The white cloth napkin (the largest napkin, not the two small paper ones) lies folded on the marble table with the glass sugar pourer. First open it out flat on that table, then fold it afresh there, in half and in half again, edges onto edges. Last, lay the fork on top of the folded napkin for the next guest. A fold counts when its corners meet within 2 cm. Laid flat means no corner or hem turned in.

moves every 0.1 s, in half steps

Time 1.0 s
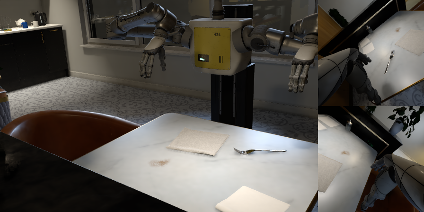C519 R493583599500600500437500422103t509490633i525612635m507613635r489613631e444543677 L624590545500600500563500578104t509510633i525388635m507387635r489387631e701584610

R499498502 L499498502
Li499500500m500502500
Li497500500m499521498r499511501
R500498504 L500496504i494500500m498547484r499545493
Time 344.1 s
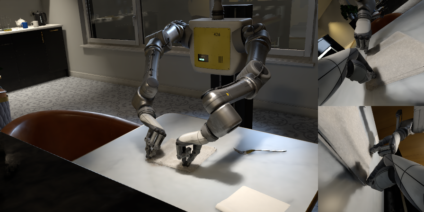C519 R482643523465579449575491435000t518548633i518557636m507548569r489546561e497558635 L516644507484599505590517460000t518451634i518442636m507452568r489453560e588586566

R473496498t506528486i506470484 Lt503471485
R473492498 Lt503471485
R472486500t503528487i506469484 Lt503471485
R480472507t503528487 Lt503471485
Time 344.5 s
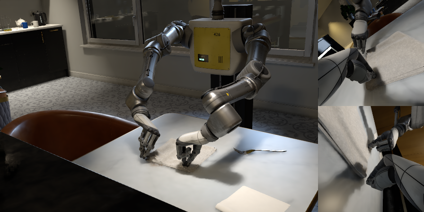C519 R477641522465578449575491435000t518549633i518558636m507549568r489546561e496562635 L516644507484599505590517460000t518451634i518442636m507452568r489453560e588586566

R491458518t503528486 Lt503471485
R505452532t503527486i506468483 Lt503471485
R516456542t505524488i505471485m500500499r500501499 Lt503471485
R515466538t503515492i503479491m500501497r500501498 Lt503471485
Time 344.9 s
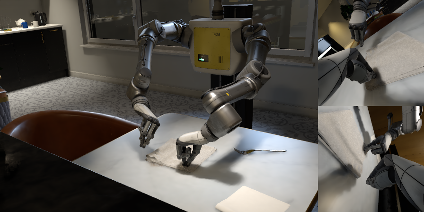C519 R478632528465578448575490435000t518549633i518558636m507549567r489547560e490547638 L516644507484599505590517460000t518451634i518442636m507452568r489453560e588586566

R513476528t501506496i502488495r500501498 Lt503471485
R506488517t500499499i500497499r500501498 Lt503471485
Rt500499499m500499503r500499501 Lt503471485
Rm500498505r500498504 Lt503471485
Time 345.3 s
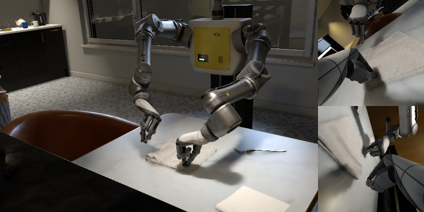C519 R479630530465578448575491435000t518545633i519558636m507549567r489547559e487541640 L516644507484599505590517460000t518451634i518442636m507452568r489453560e588586566

Rm500499506r500498505 Lt503471485
R501500503m500499504r500499504 Lt503471485
R506504500m500500503 Lt503471485
R512512496r500499502 Lt503471485
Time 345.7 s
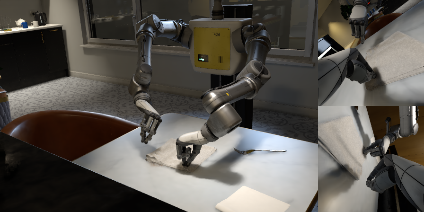C519 R480631530465578449575491435000t518545632i519558636m507548573r489545564e488541640 L516644507484599505590517460000t518451634i518442636m507452568r489453560e588586566

R521522491t499493501i500501501m500500508r500498507 Lt503471485
R527530487t499496501 Lt503471485
R532534484i499499500 Lt503471485
R527532487 Lt503471485
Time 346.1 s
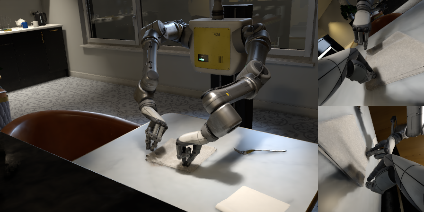C519 R486637526465579449575491435000t517541633i518558636m507547580r489543571e493548637 L516645507484599505590517460000t518451634i518442636m507452568r489453560e588586566

R514528492 Lt503471485
R503524499t500501501i500499500 Lt503471485
R499522502i500499500 Lt503471485
R497520501t501502500i501497499 Lt503471485
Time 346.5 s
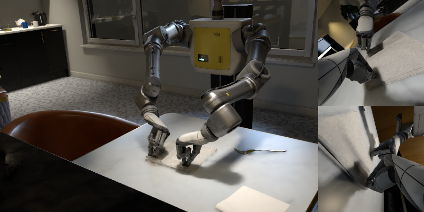C519 R486643525465579449575491435000t517541634i518557636m507547580r489543571e495554636 L516644507484599505590517460000t518451634i518442636m507452568r489453560e588586566

R495514502t501504500i501495499 Lt503471485
R491506501 Lt503471485
R490502503t501505500i500497499 Lt503471485
Rt501506500 Lt503471485
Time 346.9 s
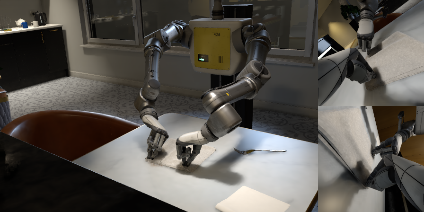C519 R485645525465578449575491435000t517543635i518556636m507547580r489543571e496557635 L516644507484599505590517460000t518451634i517442636m507452568r489453560e588586566

R497500503t501507500 Lt503471485
R499498504t501507497i501494498 Lt503471485
R500494504t502520492i503481492m500500498r500500498 Lt503471485
R500490504t504530486i506470486m500500496r500500497 Lt503471485
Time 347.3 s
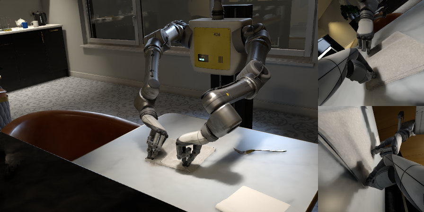C519 R485644525465578449575491435000t518546635i521555636m507548579r489543570e495557635 L516645507484599505590517460000t518451634i518442636m507452568r489453560e588586566

R499480504t504533484i505467482r500500497 L502496507t503471485
R497472507t504533484m500500497r500500497 L501490509t503471485
R495464519t504534483m500500497r500500497 L501480509499500502500t503471485
R496460533t504534484m500500497r500501497 L503468508t503471485
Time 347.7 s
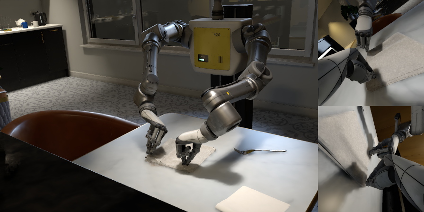C519 R484639526465578448575491435000t518545635i518554635m507548574r489543566e494551636 L515642507484599505590517459000t518451634i518442636m507452568r489453560e589586566

R494460545t504534484m500500497r500501497 L508460507499498497500t503471485
R491462552t504534484m500500497r500501497 L510458506498498495500t503471485e517482489
R489464556t500505498i500497499m500500499r500501499 L514456503495500490500t503471485e512474492
R490466554m500500502r500500503 L517454500494500489500t501487495i503519493
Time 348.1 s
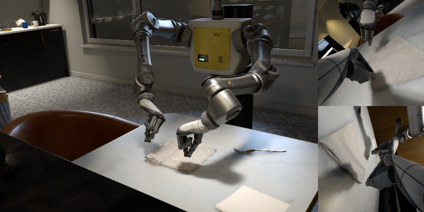C519 R483631536465578448575490435000t517544635i518556636m507548572r489545563e483538643 L518634507489599503591511460000t518451634i517442636m507452568r489453560e595584563

R492472544t502509496i502492497m500500502r500500502 L514462503495500490500t501487495m500500502r500501501
R496480533t502510496m500500497r500501497 L512474502498500493500t501488495i503518493m500501503r500501503
Rt501508498i501493498m500500497r500501497 L507486503t502491496i502512496m500500499r500500499
R499496508t501505498i500496498m500500497r500501498 L503494503t502493497i502508497
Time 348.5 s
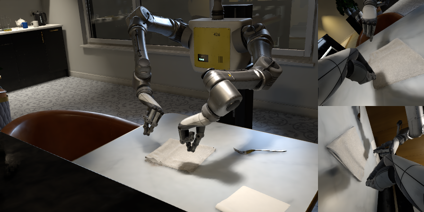C519 R482628541465578448575490435000t517544635i518556636m507548570r489546562e477532647 L520630507493600501591507460000t518454634i518443636m507452569r489454561e597582562

Rm500500501r500500501 Lt501496498i502506498m500499497
Rt501505498i501496499m500500502r500499502 Lt501497498i501505498m500500501r500500501
Rm500500503r500499503 Lm500501504r500501503
Lr500501504
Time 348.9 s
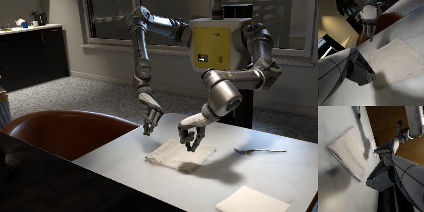C519 R482628541465578449575491435000t517544634i519557636m507548572r489545564e477532647 L520630507493600502591507460000t518455633i518443636m507452570r489454562e597582562

Rt501504498 L500496506t501497499i501505499m500500503r500501503
Lm500500502
L502496507r500500501
Ri500497499 Lm500500501r500500501
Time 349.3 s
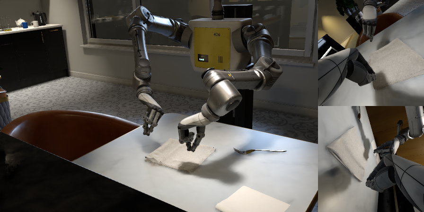C519 R482628541465578449575491435000t517543634i519556636m507548573r489545565e477532647 L520630507493600501591507459000t518455634i519443636m507452573r489455564e598582562

Li500504499
hold
Lt500498499i500501499
Rt501505498m500500501 Lt499509501i499487502m500500501
Lt495528503i498471503m500501503r500501502
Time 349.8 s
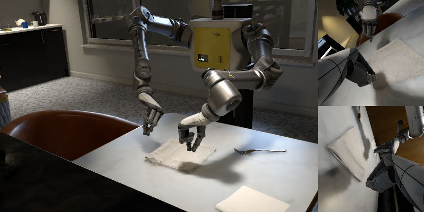C519 R482628541465578449575491435000t517543634i519555636m507548573r489545565e477532647 L520630507493600502591507460000t517461634i518439637m507452574r489455565e598582562

Ri500499499 Lt492547501i498449499m500501506r500501504
Lt493542498m500500506r500501505
Rt501505498 Li500476496m500500502r500501504
Lt498512497i500484496m500500501
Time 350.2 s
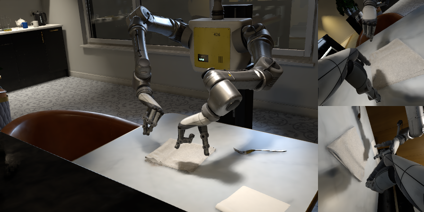C519 R482628541465578449575491435000t517542634i519554635m507548574r489545565e477532647 L520630507493600502591507460066t509507634i516397637m507453579r489457571e598582562

Li500489497r500500501
Rt501505499i500501500
R499496504 L502496505498498499500t501495501i500502501
R499494508t501505498 L509496505498492499500t502491501i500508501
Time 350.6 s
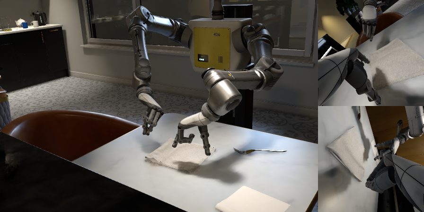C519 R482628541465578449575491435000t517541634i519554635m507548574r489545565e477532647 L520630507493600501592507460070t509508634i516390635m507453580r489457571e599582562

R499490515 L518496509500482500500t502489501i500511501
R498484521 L530496511502472501500t502489500i500511500
R496480526 L535496514502466501500t502489499i500510499
R496480528 L539496515502464501500t502490495i500510495
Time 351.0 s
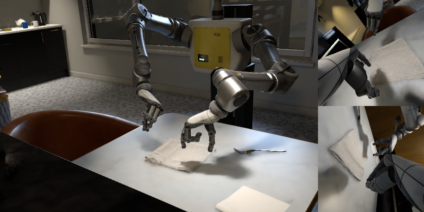C519 R481625545465578448575491435000t517541634i519554635m507548574r489545565e474529650 L526629509493600500598507480047t512492633i516406635m507453580r489457571e613587562

R496480528t501504499i501502500 L537498514503464499500t502490492i500510492
R498480527 L537498514503462499500t503491490i500509490
R496480526i500502500 L537496514502462501500t502491493i500509493
R496480526 L537496516500464500500t502491496i501509496
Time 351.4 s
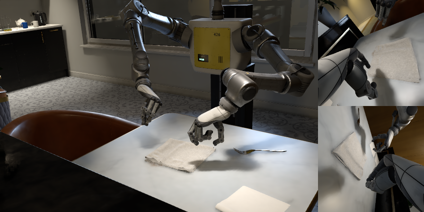C519 R480621550465578448575490435000t517541634i520554635m507548574r489545565e470525655 L534629511494600500600506507028t515480623i517419624m507453580r489457571e629591564

R496480526 L537496516500464500500t501493499i501510499
R496480526i500502500 L535498514502464501500t501495500
R498480527i500502500 L536496512502462501500i500504500
R498480527t501504498 L537496514503462499500t500497500i500504500
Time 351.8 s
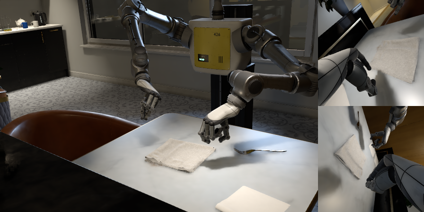C519 R480617555465578448575490435000t517541634i519554635m507548574r489545565e467521659 L542629513494600499594506534017t516474622i518427623m507453580r489457571e641593567

R497482529 L537496514503464499500t500497500
R496482528 L535498514501464498500t501495500
R497482529 L535496514500464500500t500495499i500504499e532504512
R497482529 L535496514500462500500t500499500i500501500
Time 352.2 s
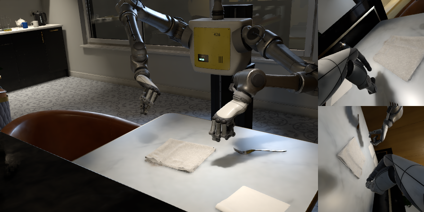C519 R479613561465578448575490435000t517541633i519553635m507548574r489545565e464517664 L549628516494600498582506557010t517469622i518432623m507453580r489457571e650594570

R499484530 L537496514503462499500t500499500i500499500
R499484530i500503500 L537498514503464499500
R499484530i500503500 L535496514501464498500
R500484528 L535496514501464498500
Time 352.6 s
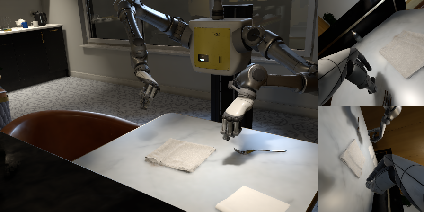C519 R479610566465578448575490435000t517541633i520554635m507548574r489545565e461514669 L557628518495600498564505577011t517468622i518430623m507453580r489457571e656595573

R501486530 L535496514503462499500
R501486530 L538496512503462499500
R499486530 L535498514501464498500
R499488530 L535498514501464496500
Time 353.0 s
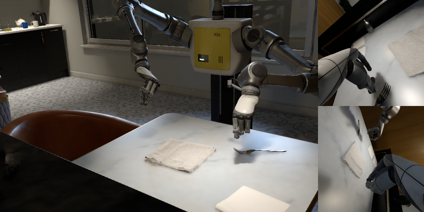C519 R479608572465578448575490435000t517541633i520554635m507548574r489545565e459512674 L565628520496600498541504591011t517468622i518430623m507453580r489457571e659597576

R500488532 L535498514503462497500
R500488532 L535498514503462499500
R501488530i500503500 L535500514501464498500
R501488530i500503500 L533504515501464496500
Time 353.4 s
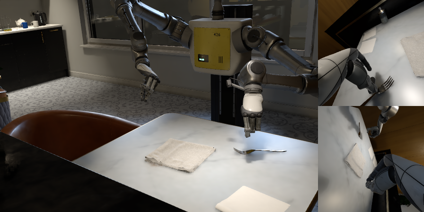C519 R480605578465578448575490435000t517541633i520554635m507548574r489545565e456510679 L572628523496600498515503599011t517468622i518430623m507453580r489457571e660599578

R501486530i500503500 L534510513503468497500
R501488530i500503500 L539520515503480499500
R501488530i500503500 L543530516501490498500e531502520
R501486530i500503500 L544538515
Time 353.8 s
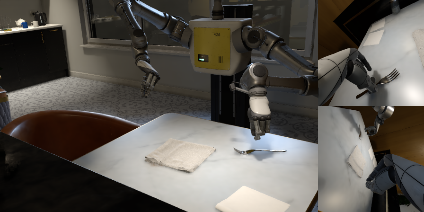C519 R480603584465578448575490435000t517541633i520554635m507548574r489545565e454508685 L581633525497600499501501600011t517468622i518430623m507453580r489457571e664601581

R502488529i500503500 L536538512
R500492522i500503500 L526530510
R499496513i500503500 L515516506
R499498508i500503500 L507508505
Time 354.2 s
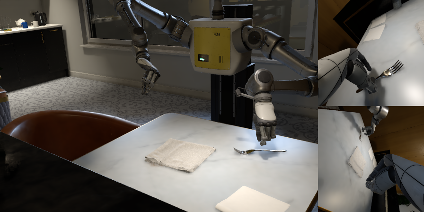C519 R480602587465578448575490435000t517541633i520554635m507548574r489545565e453506688 L586638526497600499502501600011t517468622i518430623m507453580r489457571e670602585

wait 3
R499498502
hold
L500498500
hold
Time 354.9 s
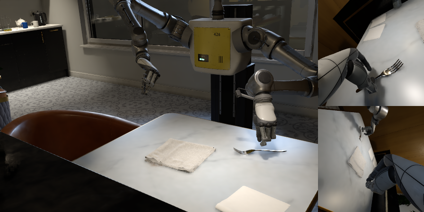C519 R480602587465578449575491435000t517541633i520554635m507548574r489545565e453506688 L586639526498600499502501600011t517468622i518430623m507453580r489457571e670602585

hold
L499496502
hold
L499498502
L500504504
L502510505
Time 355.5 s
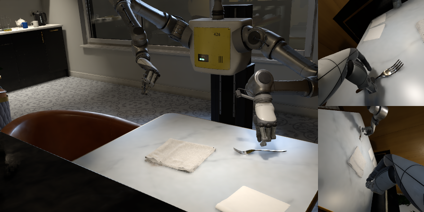C519 R480602587465578449575491435000t517541633i520554635m507548574r489545565e453506688 L586639526498600499502501600011t517468622i518430623m507453580r489457571e670602585

L502518505
L500524504
L500526504
L499522504
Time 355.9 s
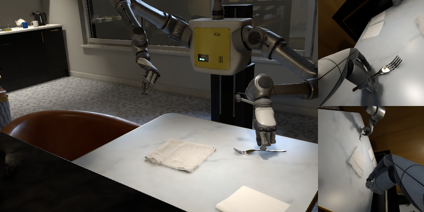C519 R480602587465578449575491435000t517541633i520554635m507548574r489545565e453506688 L586644527498600499502501600011t517468622i518430623m507453580r489457571e670605587

L499516502
L501510503
L501504503
hold
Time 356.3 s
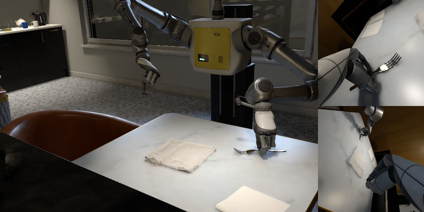C519 R480602587465578449575491435000t517541633i520554635m507548574r489545565e453506688 L586647527498600499502501600011t517468622i518430623m507453580r489457571e670606588

L499498502
hold
Lt500499500i500501500
Lt501495500i501504500
hold
Lt501495500i500504500
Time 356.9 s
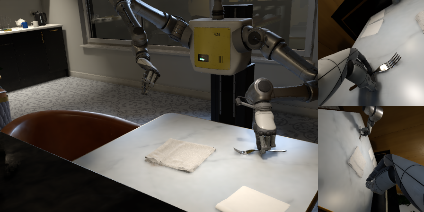C519 R480602587465578449575491435000t517541633i520554635m507548574r489545565e453506688 L586647527498600499502501600004t517464622i519433623m507453580r489457571e670606588

Lt501495500i500504500
Lt501495500i500504500
Lt501495500i501504500
Lt501495500i501504500
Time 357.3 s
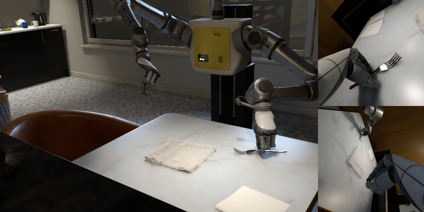C519 R480602587465578449575491435000t517541633i520554635m507548574r489545565e453506688 L586647527498600499502501600000t518458622i519438624m507453580r489457571e670606588

Lt500498500i500505500
Lt500498499i500502499
Lt500495498i500504497m500500498r500500497
Lm500500496
Lt501494498i501505498r500500497
